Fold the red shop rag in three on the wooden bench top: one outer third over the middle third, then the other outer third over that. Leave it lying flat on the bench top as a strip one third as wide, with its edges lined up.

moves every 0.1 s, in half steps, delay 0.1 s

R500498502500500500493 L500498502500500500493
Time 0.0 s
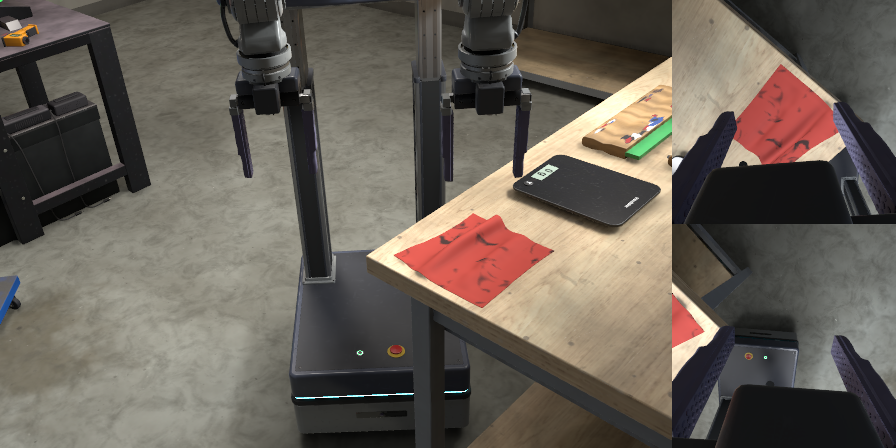C533 R469622473500600500400500502080e467560498 L538622461500600500400500502080e538560486

R514498511496502501500 L502498525499516504500
R536496525487504502486 L506496560500544512486
R554494538481504503500 L510494591499566518500
R561492543479506502493 L512492604498574522488
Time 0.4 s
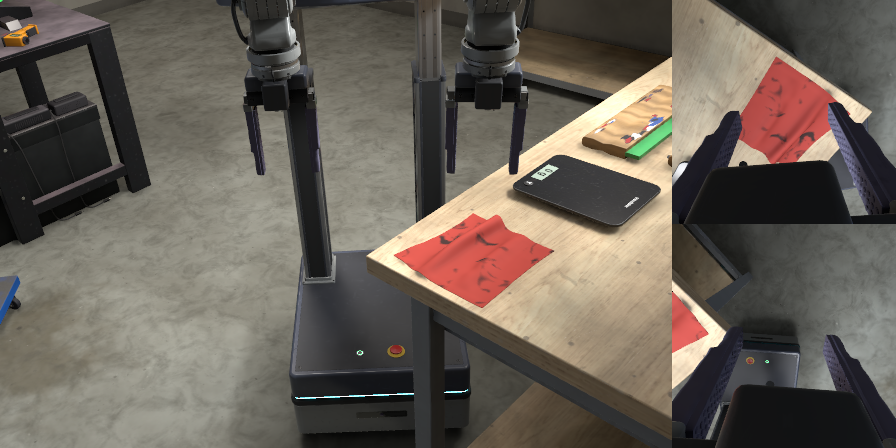C533 R474622476499600494400499504066e472560506 L538622469494600501403494525066e542560494

R562492541479506502500 L511492601496572522500
R561492537477506502493 L509492599494572523493
R561490537477506502500 L509490599490574523500
R560488539479506502494 L509488599488574522494
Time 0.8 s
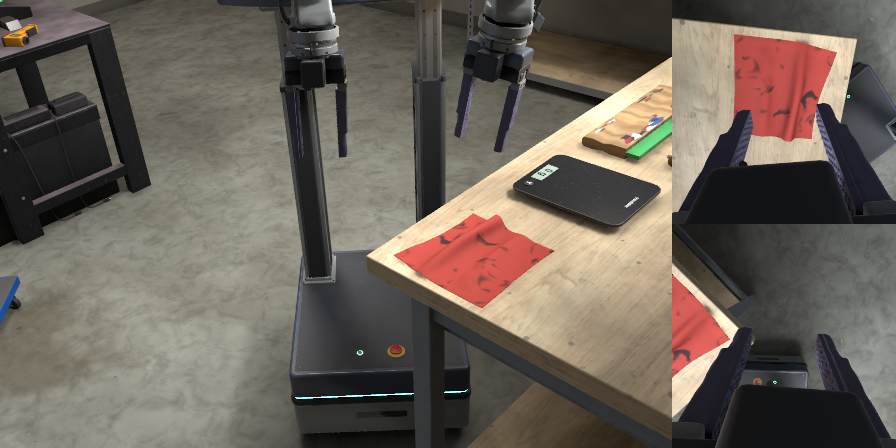C533 R486621484497598480400498508052e483560521 L540621488480598503428483567052e551560512

R560486541480506500500 L509486599484572522500
R560484539480504500493 L509484601484572524493
R560484539480504500500 L511484599481570525500
R560482539480506500493 L509482599479570525493
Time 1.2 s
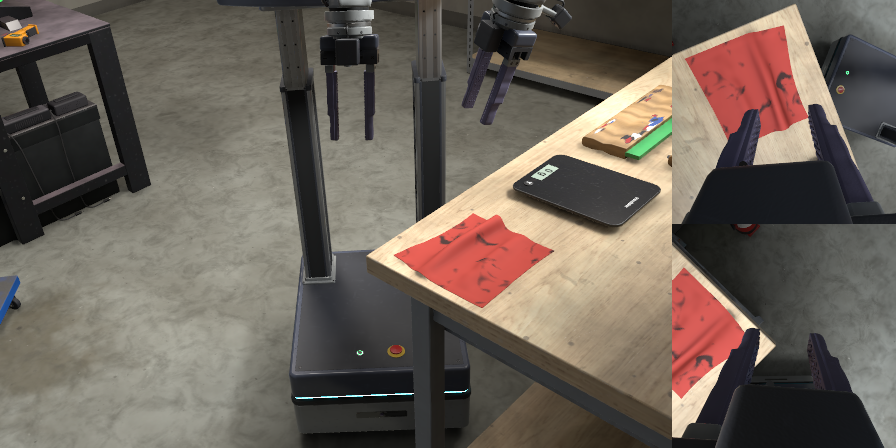C533 R496619490495595469401498512039e490560532 L542619505469595505463483592039e557560525

R560482539478506500500 L509482599475568524500
R558478539478506500500 L509480599473568524500
R545482530484504501500 L507484576478552519500
R524490516 L503488539488528510500
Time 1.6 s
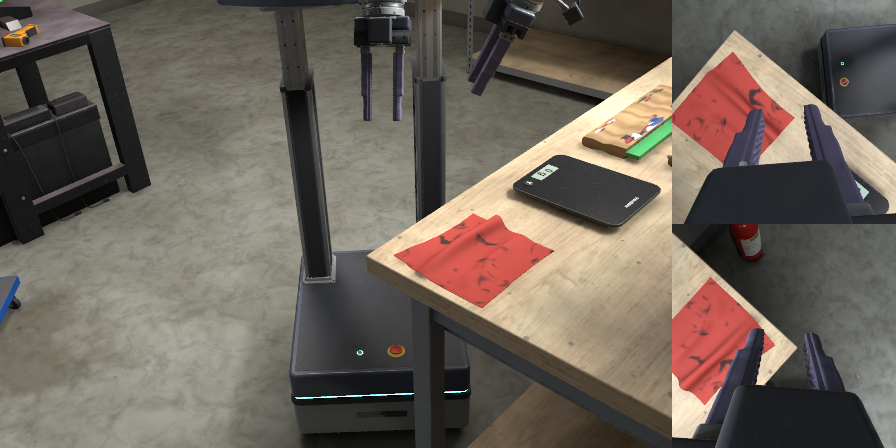C533 R508615498493589455401500516032e502560549 L544616525455589507512499599032e566560545

R506496503498500500500
L498498500
hold
hold
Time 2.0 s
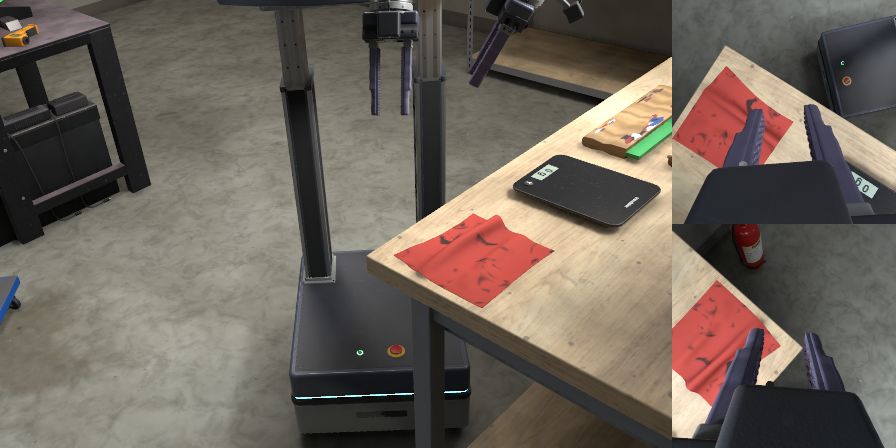C533 R509615498493589454401500516032e503559550 L544615526454589507516500599032e567559546

hold
hold
R498500502
hold
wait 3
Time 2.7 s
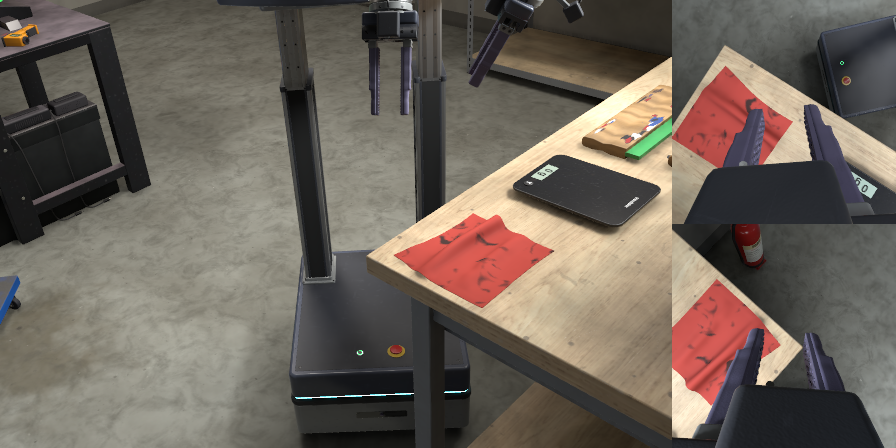C533 R509615499493589454401500516032e503559550 L544615526454589507516500599032e567559546

R498504500e500506500 L498504502e500506500
R498514500e500516500 L498514502e500516500
R500526500e500528500 L498526502e500528498
R500536502e500538500 L500536500e502538498
R500546502e500544498 L500544500e500544498
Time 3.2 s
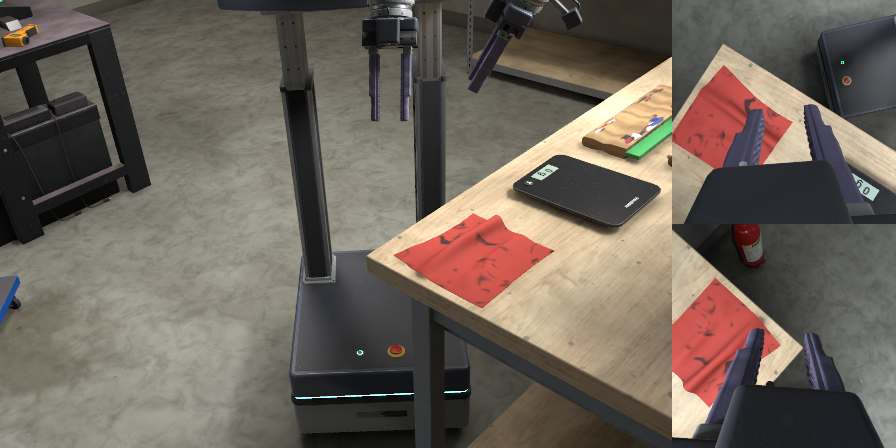C533 R509619499493589454401500516032e503564550 L544620527454589507516500599032e567564547

R498554502e499550496 L500554500e498550500
R498564500e500552490 L498562500e492552501
R500562500e499550492 L498562500e494550501
R500560500e501550496 L498558502e498550500
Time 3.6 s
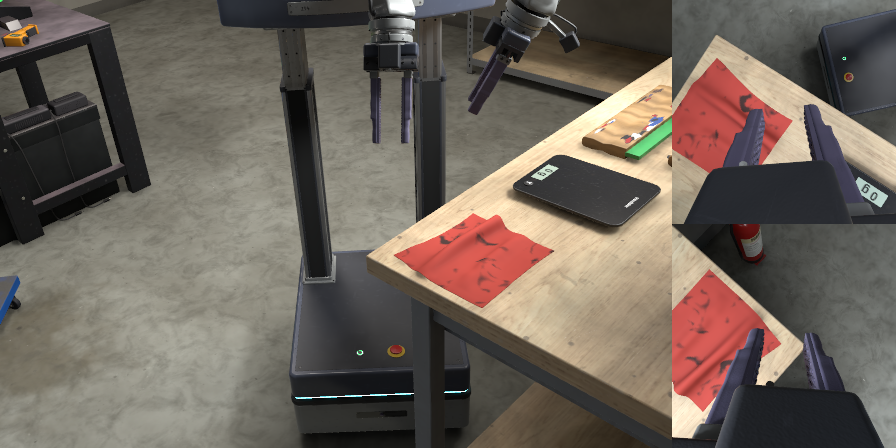C533 R509630499493589456401500516032e503574549 L544630526456589507516500599032e566574547

R500558502e500550498 L500558502501500504500e500550500
R498558502e500550498 L500558502e500550500
R498558500e500550498 L500558500e500550498
R498558500e500550498 L500558500e500550500
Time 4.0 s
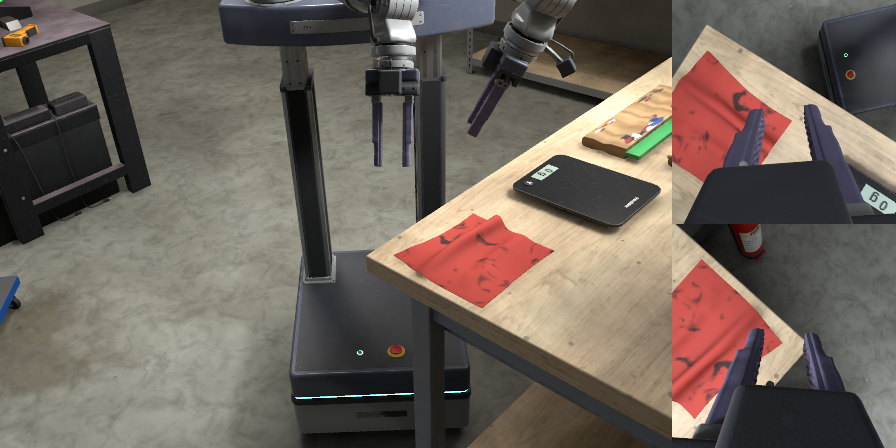C533 R509640499493589456401500516032e503584549 L544640527456589507516500599032e566584547

R500558500e500550498 L500558500e500550500
R500560502e500550498 L500560500e498550502
R500560502e500552498 L498560500e498552502
R498558500e500550498 L498558500e498550502
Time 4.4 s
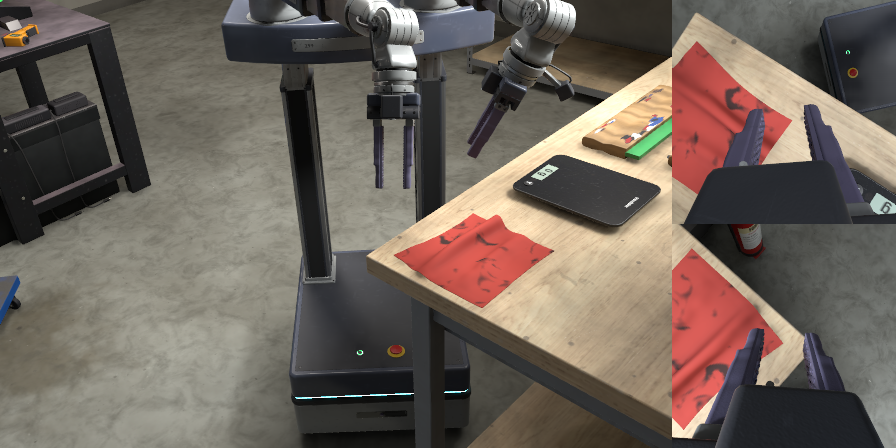C533 R509649499493589456401500516032e503591549 L544649526456589507516500599032e566591546

R498556500e500550500 L498556502e500550502
R498558500e500550498 L500558502e500550502
R500558502e500550498 L500558502e500550502
R500560500e500550498 L500560500e498550500
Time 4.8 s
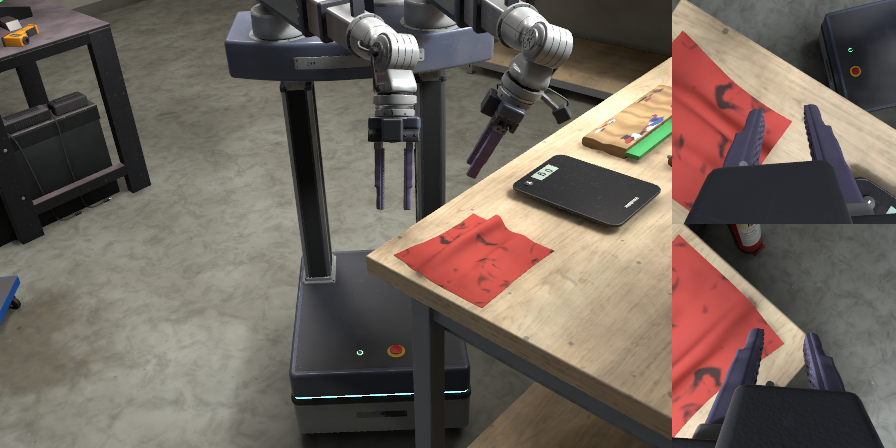C533 R509660499493589456401500516032e503604549 L544660527456589507516500599032e566604546

R500558500e500550498 L498558500e498550500
R500558500e500550498 L498558500e498550500
R498556502e500550502 L500556500e500550500
R500550502e499550504 L500550502e504550501
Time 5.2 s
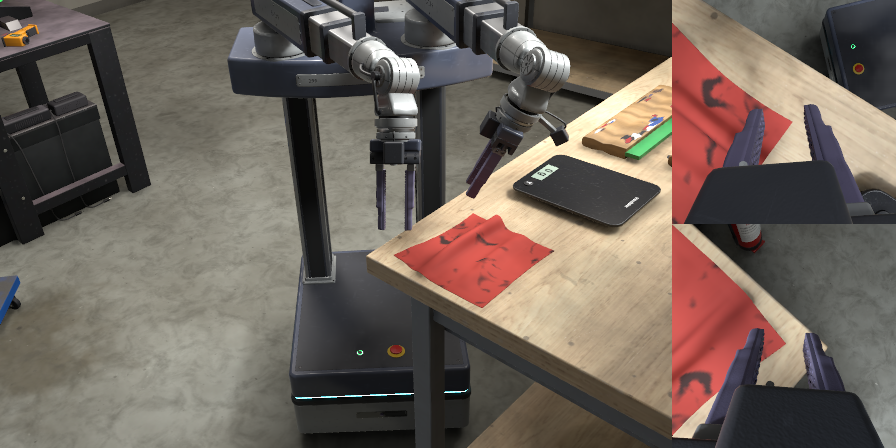C533 R509670499493589456401500516032e503614549 L544670526456589507516500599032e566614546

R500540500e501546506 L500540502e506546499
R500528500e501532504 L500528500e504532499
L500512500
hold
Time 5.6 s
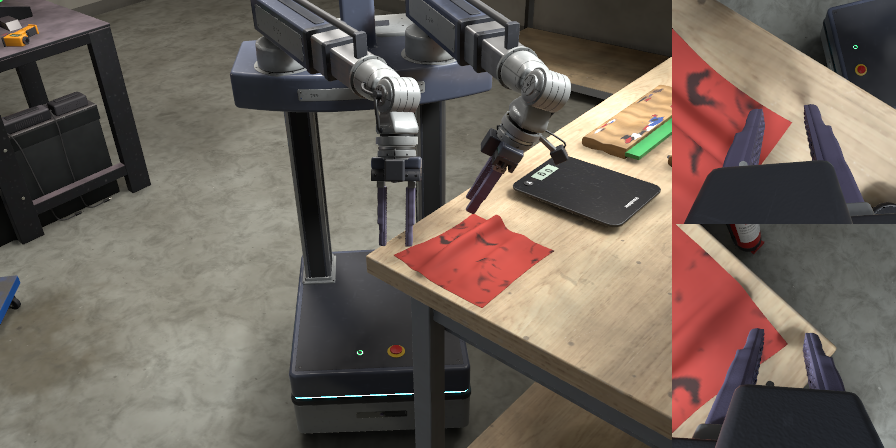C533 R509676499493588454401500516032e503620550 L544676526454589507516500599032e567620546

hold
R500500502
R499502504504500499500 L502502498499500496500
R501506506508500499500 L506506499499500494500
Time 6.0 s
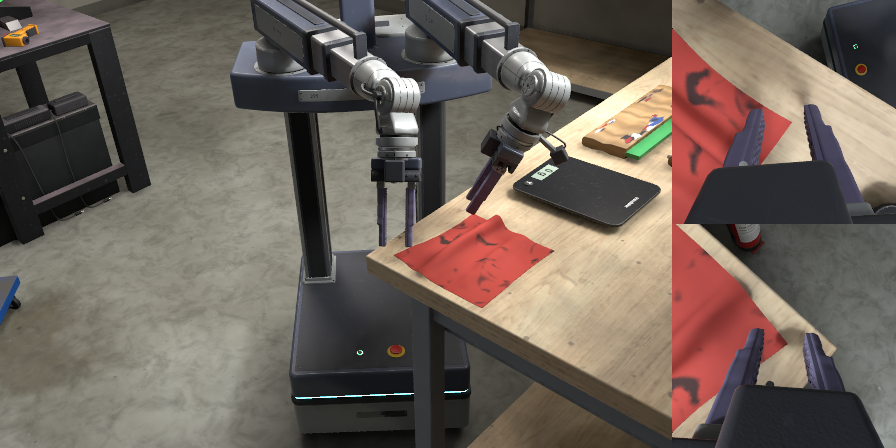C533 R509676499493589454401500516032e503620550 L544676527454589507516500599032e567620546

R501508506511500498500 L506508499498500489500
R501510506511500498500 L506508499498500489500
R499508504511500498500 L504508499498500489500
R498506502510500500500 L502506500498500489500
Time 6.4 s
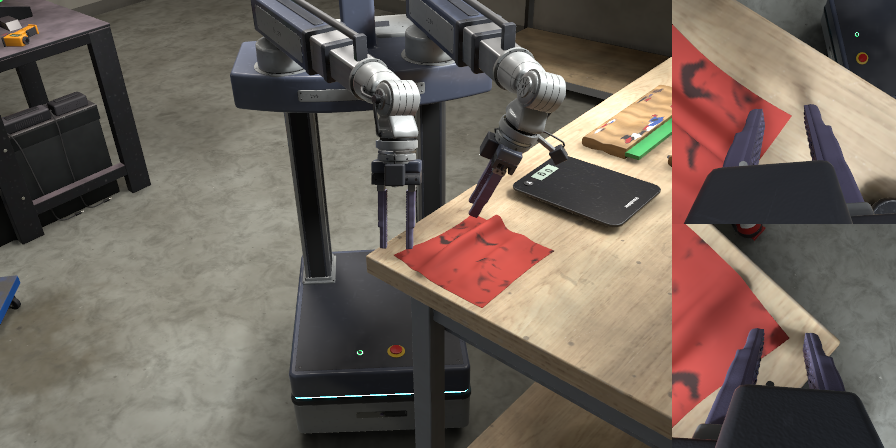C533 R509678500494591460401500516032e503620548 L546678526460591506516500599032e565620547

R498504498508500499500 L498506502499500492500
R499504496508500499500 L493504503499500492500
R499504494507500497500 L494504501499500494500
R499504494507500497500 L494504501497500493500
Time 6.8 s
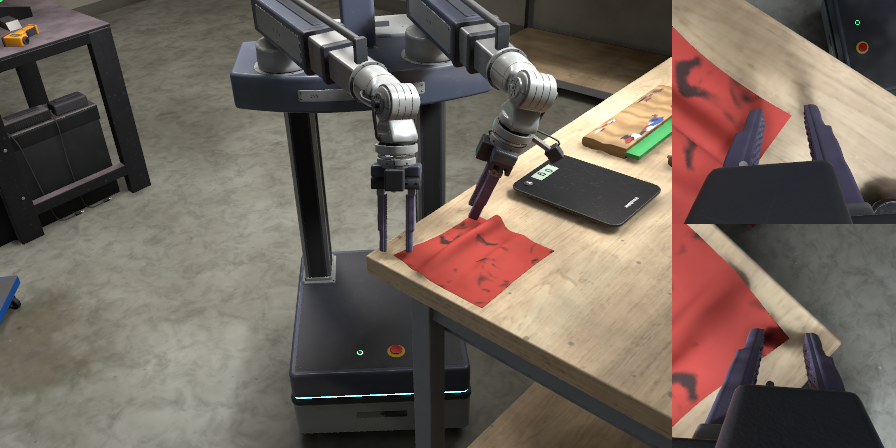C533 R509679499494594466401500516032e502620544 L545679526465594506516500599032e562620548

R499504496506500499500 L496504501499500492500
R499504496508500499500 L493504503499500492500
R499504496508500499500 L493502503499500492500
R497504495508500499500 L493502503497500493500
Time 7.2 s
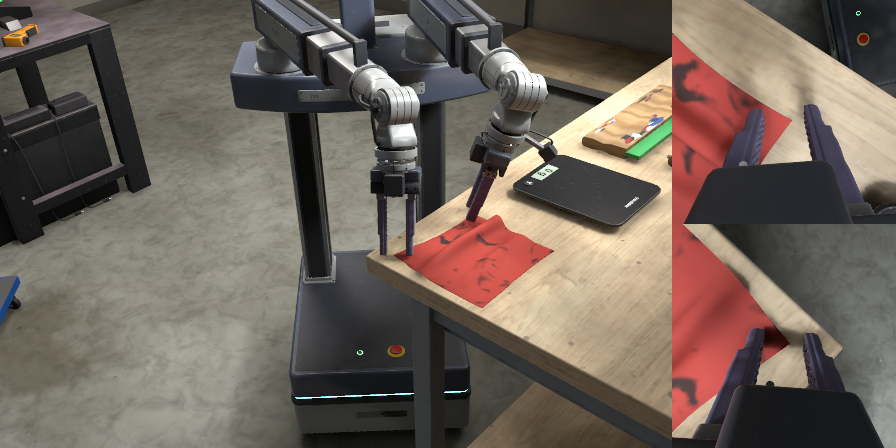C533 R509680498495595470401500516032e502620540 L544680527470595505516500599032e559620548

R499502496508500499500 L496502501497500491500
R499504496509500497500 L496504501499500492500
R499504496509500497500 L496504501499500492500
R500500502500500500500 L500500500500500500500
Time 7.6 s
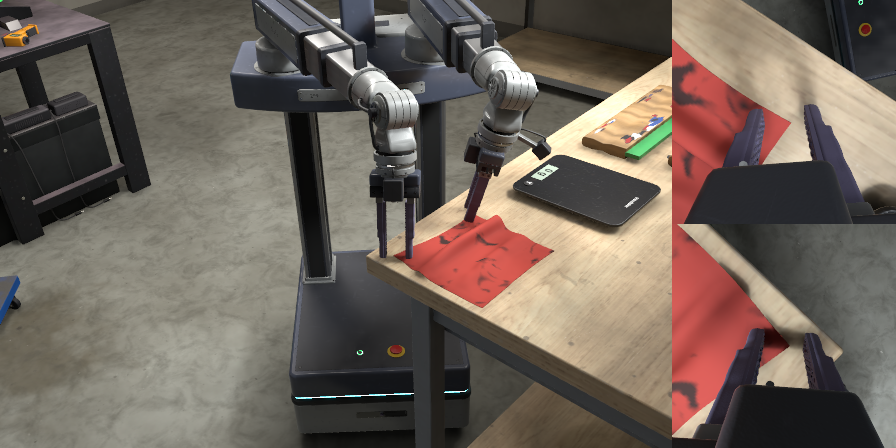C533 R509681498496597476401500516032e502620536 L544681527475597503516501599032e556620549

L500498500501500504500
hold
hold
hold
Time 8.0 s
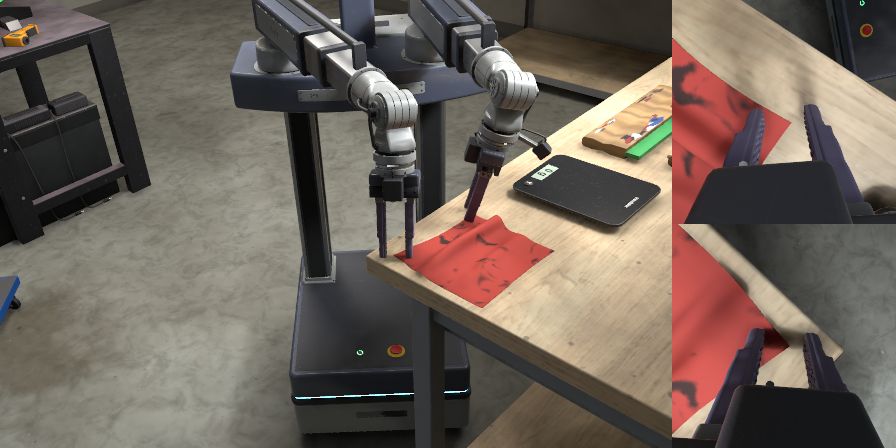C533 R509681498496596474401500516032e502620537 L544681527473596503516501599032e557620549

hold
R500500500502500500493 L500500500502500498493
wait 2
L500500500500500498500
hold
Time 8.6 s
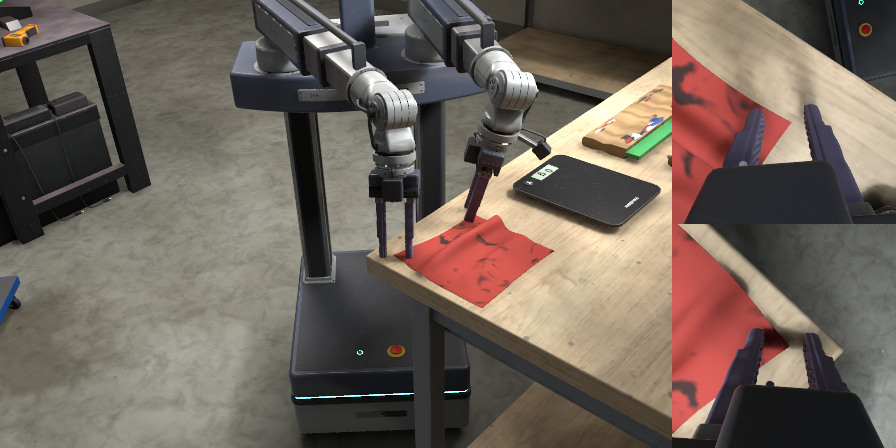C533 R509681498497597475401501516026e502620537 L544681527474596503516501599027e556620549

hold
R500500500500500502490 L500500498502500500489
R506500499 L499500494
R509500497500500502492 L499500492504500499491
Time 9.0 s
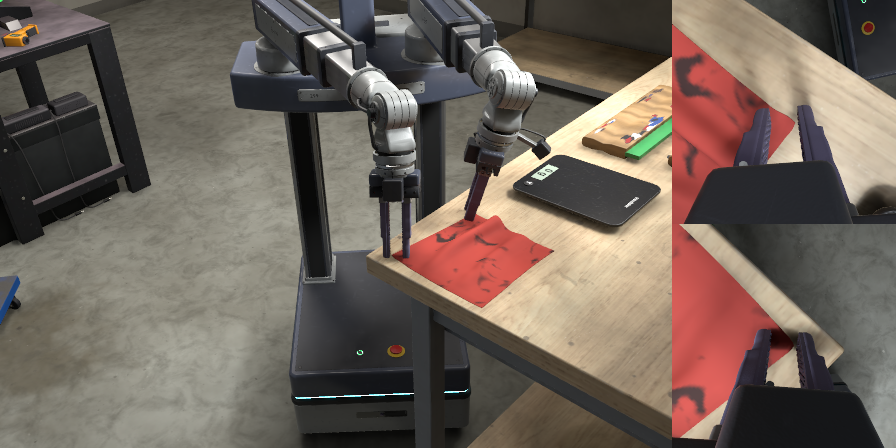C533 R509681498497597474401501516016e502620537 L544681526474597502516502599015e556620549

R513500496502500500492 L498500489502500498493
R511500496 L498500489
R511500496500500500495 L498500487502500500495
R509500497 L498500487
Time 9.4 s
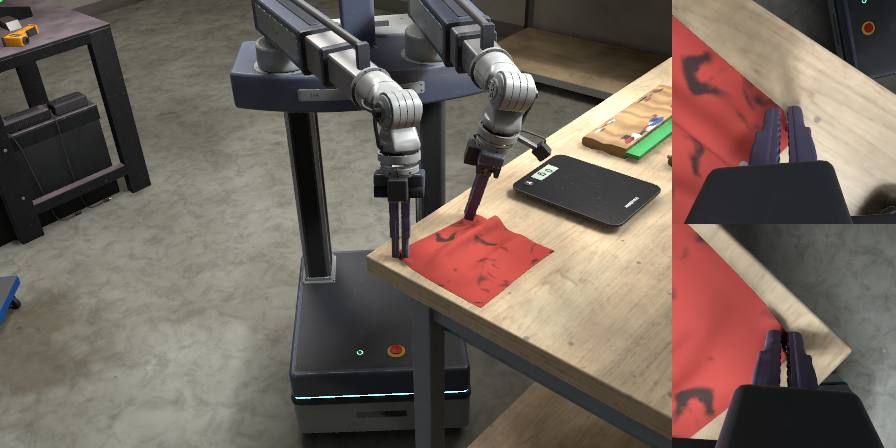C533 R511681498496597475401500516002e504620536 L544681525474597503516501599002e556620547

R505500497
R505500497 L499500494
hold
hold
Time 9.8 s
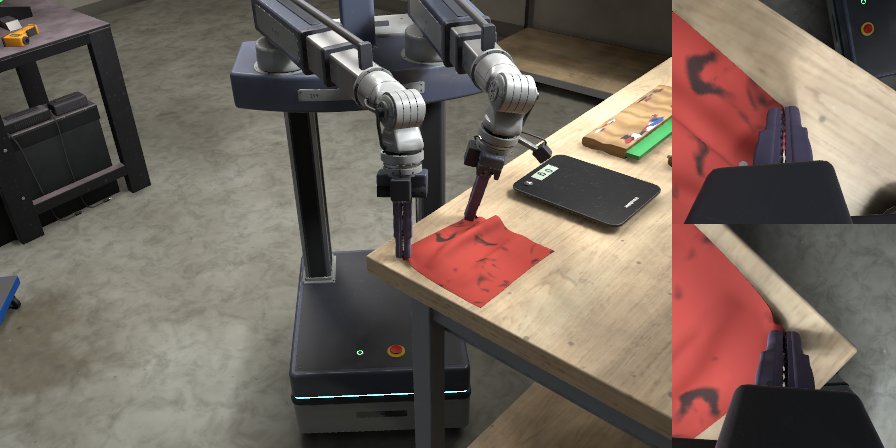C533 R512681498496597474401500516001e505620536 L543681524474597504516500599002e556620546

hold
R500494498489498492500 L499494496498498512500
R500486498478496484500 L496486497496498522500
R496478501474492475500 L491478503497496530500
R493474505477488472500 L484476511497492526500
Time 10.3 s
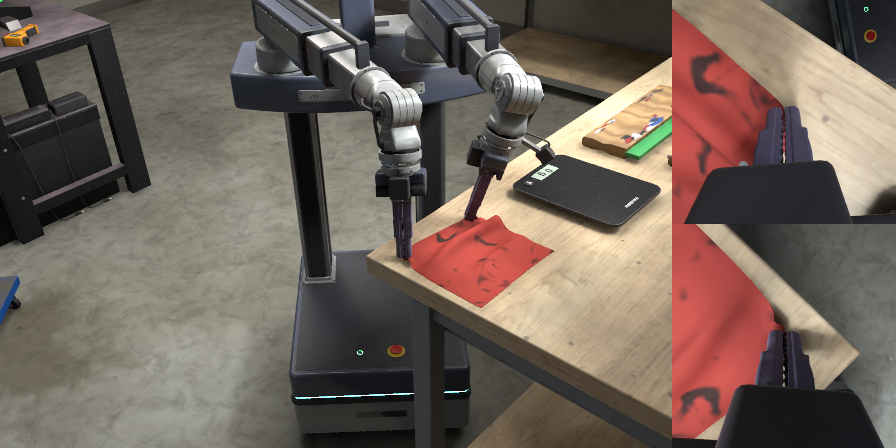C533 R512680497503594467401508514001e499620543 L543679523466594502515503599002e561620547

R487480506489484470500 L477480516493488517500
R485488505503482470500 L472488519488484508500
R485496505513480472500 L470494523486482502500
R485498505519478475500 L468496523486482500500
